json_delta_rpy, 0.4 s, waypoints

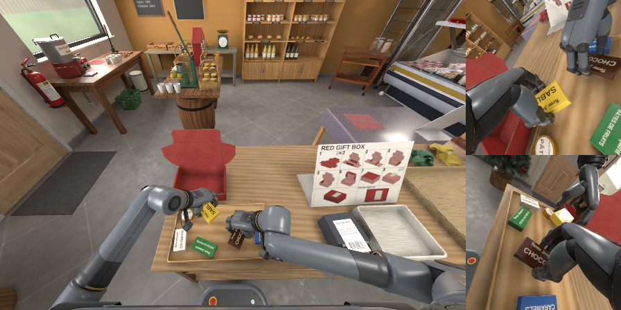R 338 -24 876, 0 2 -100, 44 90 2, 44, tips 17 13 123, 26 75 125, 6 74 124, -13 42 57. L 413 105 913, 1 0 -100, -71 71 -1, 49, tips 16 -13 124, 26 -79 125, 6 -79 125, -13 -42 57. Base. Head 0 46. Camera 130 0 1521, 70 0 -72, 0 -100 0

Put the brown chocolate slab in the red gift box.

{"right": {"position": {"x": 18.9, "y": 4.4, "z": 28.2}, "rotation": {"roll": -0.3, "pitch": -0.1, "yaw": 3.5}, "grip": 0.31, "thumb": {"thumb_x": 1.9, "thumb_y": 22.4, "thumb_z": -3.8}, "index": {"index_x": -1.0, "index_y": -10.7, "index_z": -1.9}, "middle": {"middle_x": 0.0, "middle_y": -11.7, "middle_z": -3.2}, "ring": {"ring_x": 0.1, "ring_y": -0.1, "ring_z": 0.0}}, "left": {"position": {"x": 46.8, "y": 37.8, "z": 22.1}, "rotation": {"roll": 0.0, "pitch": 0.3, "yaw": -15.1}, "grip": 0.36, "thumb": {"thumb_x": 2.3, "thumb_y": -22.3, "thumb_z": -3.3}, "index": {"index_x": -0.9, "index_y": 11.1, "index_z": -0.9}, "middle": {"middle_x": 0.0, "middle_y": 10.4, "middle_z": -2.2}, "ring": {"ring_x": 0.2, "ring_y": 0.8, "ring_z": 0.4}}, "base": {"forward": 0.1, "left": 0.0, "turn_left": 0.0}}
